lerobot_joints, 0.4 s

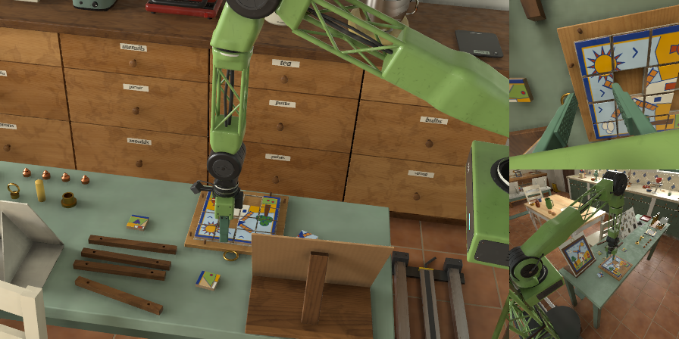R joints 1 64 115 -6 1 -6, 757 -7 40, 0 0 -100, 20 -98 0, 59. Torso joints 902. Base. Camera 410 1330 1262, 16 -79 -59, -97 -24 5
{"j1.pos": 0.5, "j2.pos": 64.3, "j3.pos": 114.6, "j4.pos": -5.9, "j5.pos": 1.3, "j6.pos": -6.3, "grip.pos": 57, "t1.pos": 902.2, "forward.pos": 0.0, "left.pos": 0.0, "turn_left.pos": 0.0}

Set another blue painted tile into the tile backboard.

{"j1.pos": -6.0, "j2.pos": 63.9, "j3.pos": 114.4, "j4.pos": -13.8, "j5.pos": 1.7, "j6.pos": -29.5, "grip.pos": 57, "t1.pos": 902.1, "forward.pos": 0.0, "left.pos": 0.2, "turn_left.pos": 0.0}
